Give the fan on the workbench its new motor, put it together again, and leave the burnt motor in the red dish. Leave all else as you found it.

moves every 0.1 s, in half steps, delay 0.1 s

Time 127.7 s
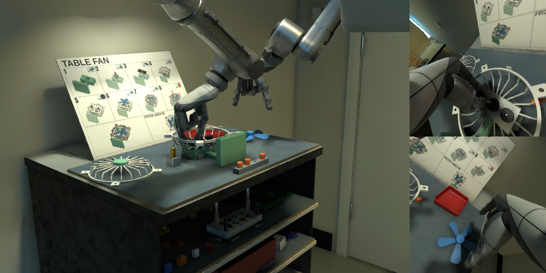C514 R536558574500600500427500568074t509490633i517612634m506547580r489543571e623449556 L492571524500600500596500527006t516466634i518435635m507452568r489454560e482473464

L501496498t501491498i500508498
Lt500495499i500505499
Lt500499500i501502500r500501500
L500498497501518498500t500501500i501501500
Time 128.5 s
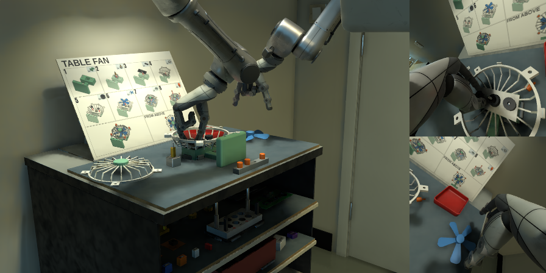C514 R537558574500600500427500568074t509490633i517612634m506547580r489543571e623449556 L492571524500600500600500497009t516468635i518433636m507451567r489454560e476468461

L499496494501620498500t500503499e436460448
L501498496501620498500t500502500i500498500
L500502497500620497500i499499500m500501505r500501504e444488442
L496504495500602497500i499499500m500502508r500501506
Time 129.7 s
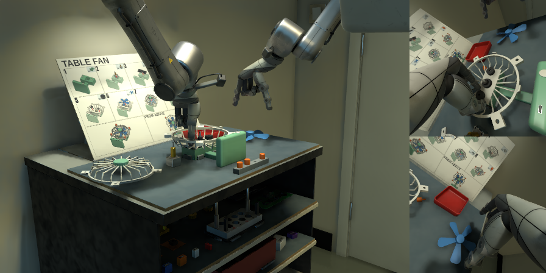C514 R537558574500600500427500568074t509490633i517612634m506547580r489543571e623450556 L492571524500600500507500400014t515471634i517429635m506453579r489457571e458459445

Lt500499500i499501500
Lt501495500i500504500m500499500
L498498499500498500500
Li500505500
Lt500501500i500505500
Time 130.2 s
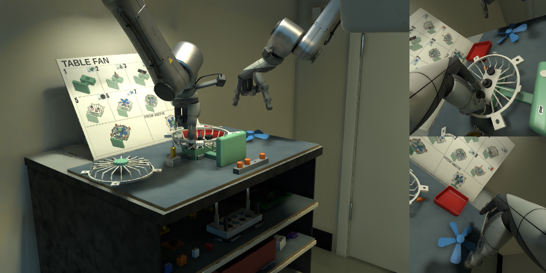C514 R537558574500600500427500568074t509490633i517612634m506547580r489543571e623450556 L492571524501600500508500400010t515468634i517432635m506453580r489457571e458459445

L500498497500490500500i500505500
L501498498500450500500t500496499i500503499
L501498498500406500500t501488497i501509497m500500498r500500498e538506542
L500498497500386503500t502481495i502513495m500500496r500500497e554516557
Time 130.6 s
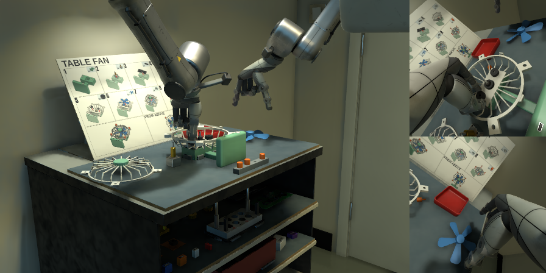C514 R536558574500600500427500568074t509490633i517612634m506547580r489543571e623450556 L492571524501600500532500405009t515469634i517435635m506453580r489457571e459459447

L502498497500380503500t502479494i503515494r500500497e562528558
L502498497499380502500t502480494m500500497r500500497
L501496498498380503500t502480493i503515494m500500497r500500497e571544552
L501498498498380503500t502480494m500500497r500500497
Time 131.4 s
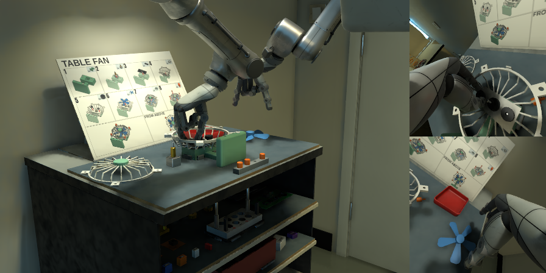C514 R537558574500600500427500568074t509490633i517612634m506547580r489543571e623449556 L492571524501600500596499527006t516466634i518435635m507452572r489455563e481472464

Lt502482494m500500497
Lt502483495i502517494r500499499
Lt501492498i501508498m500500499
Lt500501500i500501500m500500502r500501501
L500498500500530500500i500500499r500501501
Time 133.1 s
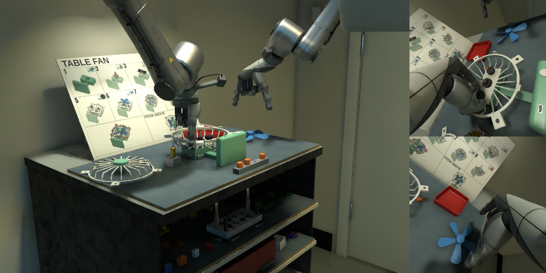C514 R536558574500600500427500568074t509490633i517612634m506547580r489543571e623449556 L492571524500600500507500400013t515470634i517428635m507453575r489456566e458458446

hold
Lr500500502
L498498499m500500501
hold
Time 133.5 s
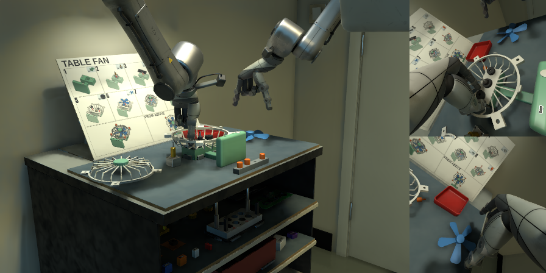C514 R537558574500600500427500568074t509490633i517612634m506547580r489543571e623449556 L492571524500600500507500400013t515470634i517428635m507453579r489456570e458459446

L501500498
hold
L500498497
hold
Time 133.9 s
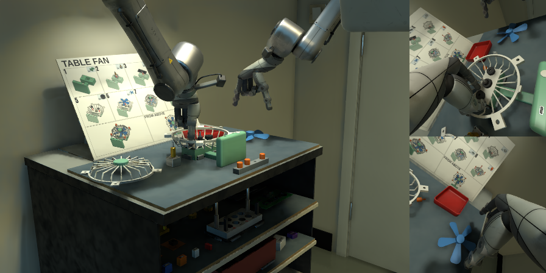C514 R537558574500600500427500568074t509490633i517612634m506547580r489543571e623449556 L492571524500600500508500400013t515470634i517428635m507453580r489456571e458459446

Lt500497500i499501500
Lt501495500i499503500
Lt501495500
Lt500500499i500504501
Lt500500499i500504500
L500498500502498501500i501505500
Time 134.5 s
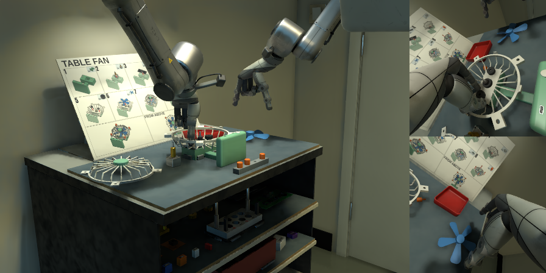C514 R537558574500600500427500568074t509490633i517612634m506547580r489543571e623449556 L492571524500600500508500400010t515468635i516431636m507453580r489456571e458459446

L501498498500480500500t500501500i501506500
L500498500500436500500e518514519
L501498498500398500500t500497500i500503499
L502500494499382502500t501489498i501508497m500500498r500500498
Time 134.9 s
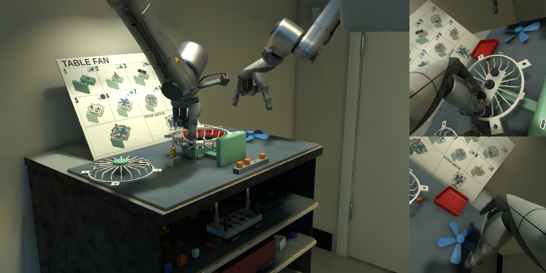C514 R536558574500600500427500568074t509490633i517612634m506547580r489543571e623449556 L492571525501600500528500404010t515471634i517437636m507453580r489456571e460460447

L502500494499380502500t502482495i502514494m500500496r500500497e560544554
L501498496498380503500t502480494i503517493r500500497
L502498497498380503500t502480494i503518493m500500497r500500497e572550551
L502498497498380503500t502480494m500500497r500500497
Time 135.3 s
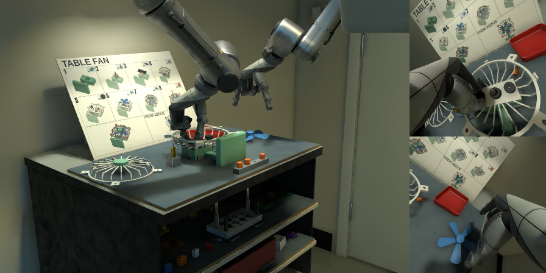C514 R537558574500600500427500568074t509490633i517612634m506547580r489543571e623450556 L491571524501600501592499460007t515469634i517438635m507453577r489456569e469468456

L505498496498400503500t502480494m500500497r500500497e567544537
L505498496498444503500t501480494m500500497r500500497
L504498498499482502500t501482495m500500497r500499497
Lt501482495m500500497r500499497
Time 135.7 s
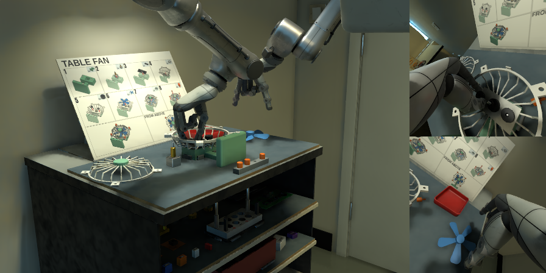C514 R536558574500600500427500568074t509490633i517612634m506547580r489543571e623450556 L491571524500600500596500526007t516468634i517437635m507453573r489456565e480476462

Lt501482495m500500497r500499497
Lt501486496i503515495
Lt500495499i501506499m500500501r500500501
L503498500502506501500t500501500i500500499
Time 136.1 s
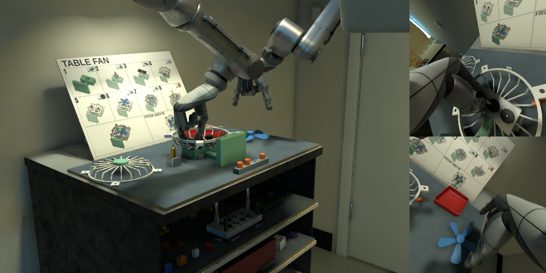C514 R536558574500600500427500568074t509490633i517612634m506547580r489543571e623449556 L491571524500600500596500527007t516468634i517437636m507453570r489455561e481476462

L502498501503544500500i499500500
L500498500501590498500t500501500e451464475
L500494497500616500500t500502500i500501500
L501492496500620500500t499503500i500499499e436450458
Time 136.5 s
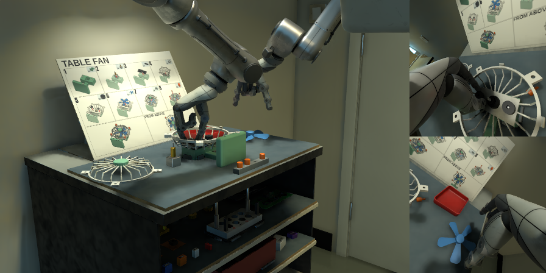C514 R537558574500600500427500568074t509490633i517612634m506547580r489543571e623450556 L492571525500600500600500495009t515469634i516434636m507453571r489455563e476473460

L501494496500620497500t499505500i500497499e437456451
L501498496500622497500e439462445
L501502496500622497500t500501500i500495500m500500502r500501504
L501504496501616496500t500498500m500499504r500501506e455490450
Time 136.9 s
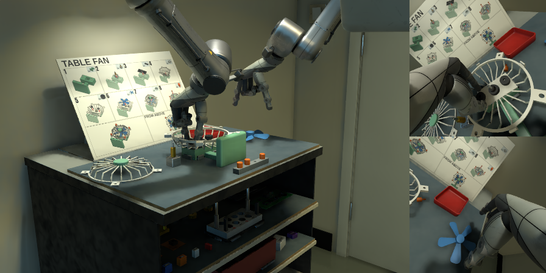C514 R537558574500600500427500568074t509490633i517612634m506547580r489543571e623449556 L492570525499600499559500420015t515474634i517432635m507453572r489455563e463463451

L501502493502576497500t500497500m500499504r500501506
L498498493502530497500m499499504r500500504
L498498496
Lt500499500m500500502
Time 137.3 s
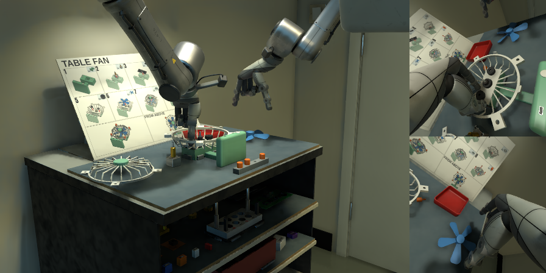C514 R536558574500600500427500568074t509490633i517612634m506547580r489543571e623449556 L492571524499600500507500400015t515472634i517428635m507452576r489456570e457461444

Lm500500502r500500501
hold
L500498497500500500500m500500502
Lt501497500i500503500m500501502
L501498498t501495500i500505500
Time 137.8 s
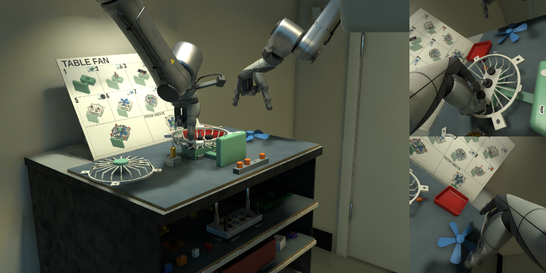C514 R536558574500600500427500568074t509490633i517612634m506547580r489543571e623449556 L492571524500600500507500400014t515471634i517428635m507452579r489456571e457461444

hold
L501498498500498500500t500501500i500505500
Li500505500
Li500505500
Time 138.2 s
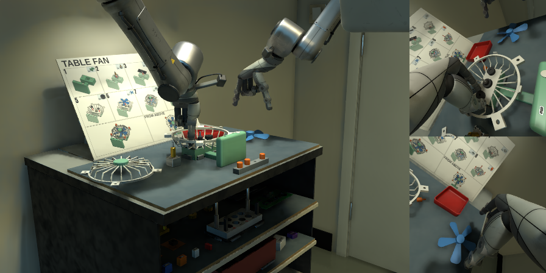C514 R536558574500600500427500568074t509490633i517612634m506547580r489543571e623449556 L492571524500600500508500400010t515469635i517434636m507453580r489456571e457461444

L500498497500474500500t500496499i500503499
L500498497500426500500t501488497i501509496m500500498r500500498e525508530
L500498497500392500500t502482495i503515494m500500496r500500497e545520550
L502498497500382500500t502480494i503517493r500500497e554528554
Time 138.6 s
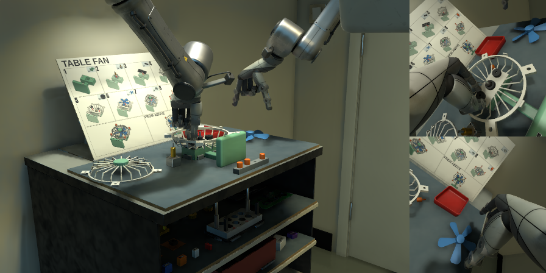C514 R536558574500600500427500568074t509490633i517612634m506547580r489543571e623450556 L492571524501600500542500409008t515469634i517437635m507453579r489456570e459462446

L502498497500380503500t502480494i503516494m500500497r500500497
L502498497499380504500t502481494m500500497r500500497e568544553
L504496498498380503500t502481494m500500497r500500497
L504496498499380502500t501481494m500500497r500500497e576546549
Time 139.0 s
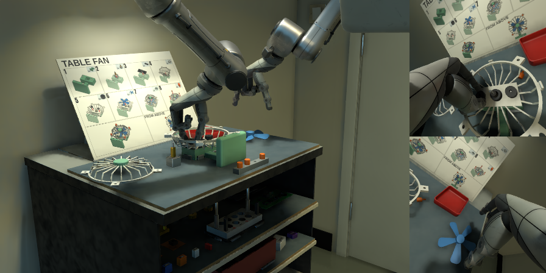C514 R536558574500600500427500568074t509490633i517612634m506547580r489543571e623449556 L491571524501600501593499464007t516468634i518437635m507453576r489456567e470469456

L504498498499406502500t501482495m500500497r500499497
L504498498498454503500t501482495m500500497r500499497
L503496500499486502500t501483495m500500497
Lt501484495m500500497r500499498
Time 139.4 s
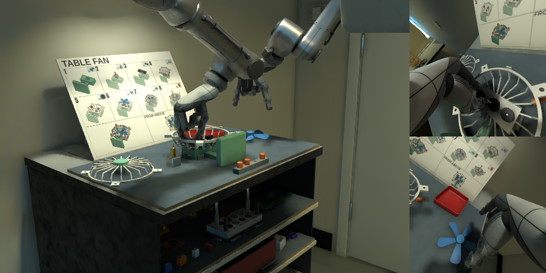C514 R536558574500600500427500568074t509490633i517612634m506547580r489543571e623450556 L492571524500600500596500527006t516466634i518435635m507452571r489455562e480476462

Lt501484495m500499497
L500498497t501484495r500499499
Lt501484495r500499499
Lt501484495i502518493
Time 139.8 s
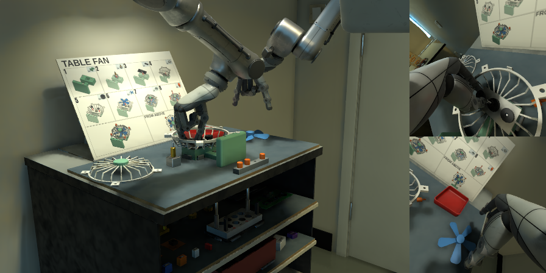C514 R536558574500600500427500568074t509490633i517612634m506547580r489543571e623449556 L492571524500600500596500528007t516466634i518435635m507451568r489454561e481476462

Lt501484495
L500498497t501484495
Lt501484495
Lt501484495
Lt501483495
Lt501485495i503516494
Lt500493498i501507498
L501498498500502500500t500500499i500499500
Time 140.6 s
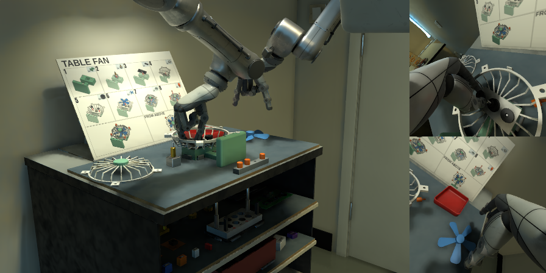C514 R537558574500600500427500568074t509490633i517612634m506547580r489543571e623449556 L492571524500600500596500528007t516467634i517436635m507451568r489454560e481476462

L502498501500536500500t500501500
L500496503500584500500e459470478
L500494500500612500500t500501500i500500499e442452468
L501494496501620498500t500502500i500499499
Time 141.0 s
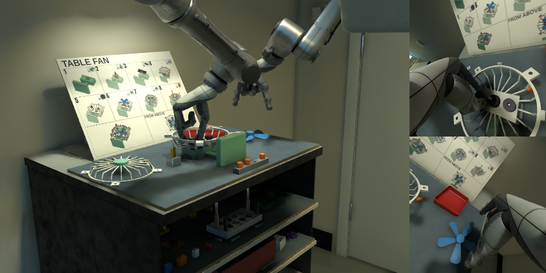C514 R537558574500600500427500568074t509490633i517612634m506547580r489543571e623449556 L492570525499600500599500488010t515468634i517433635m507451568r489454560e477473460

L499494494501620498500t499503500i499497500e435454453
L499496494501620498500
L501500496500620497500t500501500i500497500m500500502r500501503e446472448
L500504497500618497500i500498500m500502504r500501506
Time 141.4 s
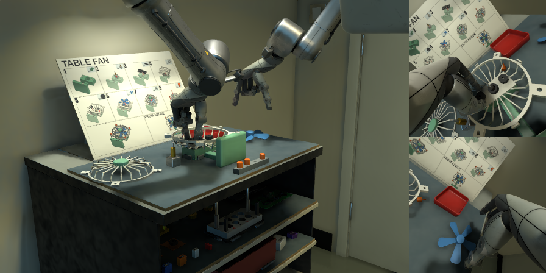C514 R536558574500600500427500568074t509490633i517612634m506547580r489543571e623450556 L492570525499600500553500415014t515471634i516431635m507451568r489454560e464463451

L498502496501586496500t500499500i500498500m500501508r500501506
L498500493501538496500m500500505r500501506
Lm500500503r500502505
L500498497501500498500m500500502
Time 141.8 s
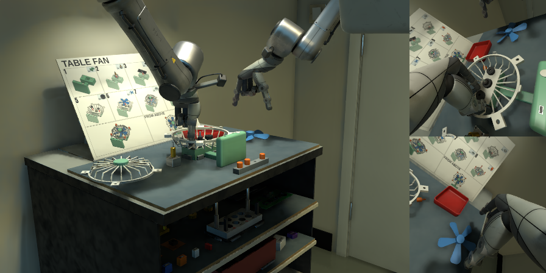C514 R536558574500600500427500568074t509490633i517612634m506547580r489543571e623450556 L492571524499600499507499400014t515470634i516428635m507453575r489455568e457461444

Lm500500502r500501502
Lm499500505r500500501
Lt501497500i500503500r500500501
Lt501496500i500504500
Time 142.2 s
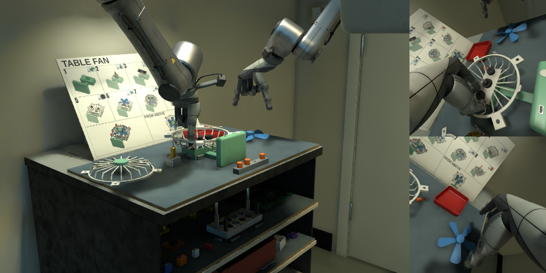C514 R537558574500600500427500568074t509490633i517612634m506547580r489543571e623450556 L492571524500600500507500400014t515470634i516428635m507453577r489457571e457461444

L501498498501498498500
Lt500502500i500504500e505498506
Li500504500
L500498500500496500500i500504500
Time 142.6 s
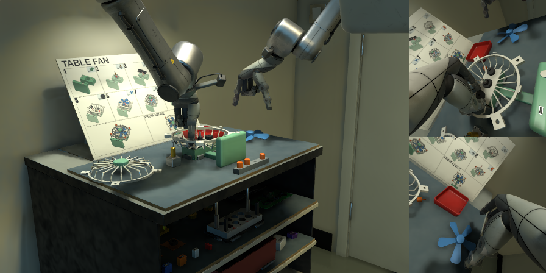C514 R536558574500600500427500568074t509490633i517612634m506547580r489543571e623450556 L492571524501600500508500400010t515469634i517433635m506453580r489457571e457461444

L500500497500460500500i500504500
L500498497500414500500i500505500
L501498496500388500500i500501500e545526547
L501498496500380503500t501494499i501505498m500500499r500500499e559530558
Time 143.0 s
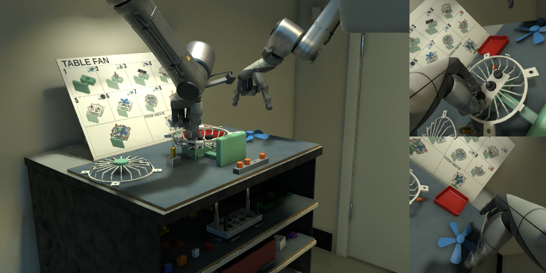C514 R536558574500600500427500568074t509490633i517612634m506547580r489543571e623450556 L492571525502600501547500412010t515471634i517436636m506453580r489457571e459462447

L501498496499378504500t501487497i502511496m501500497r500500497
L501498496498378503500t501483496i502515494e571546555
L502498494498380503500t501485496i502514495m500500496r500500497
L502498494498384503500t501486496i503515494m500500497r500500497e575550543
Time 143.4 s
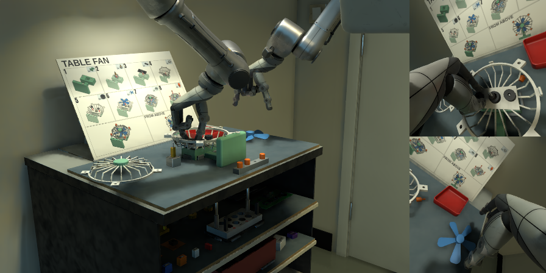C514 R537558574500600500427500568074t509490633i517612634m506547580r489543571e623450556 L492571525501600502598499481006t516468634i517438635m507453578r489457568e471470457

L503498492496420502500t501487496m500500497r500500497
L505498494499466502500t500487497m500500497r500500497
L504498495499492502500t500487497i501515495m500500497r500499497
Lt500488497m500500497r500499497
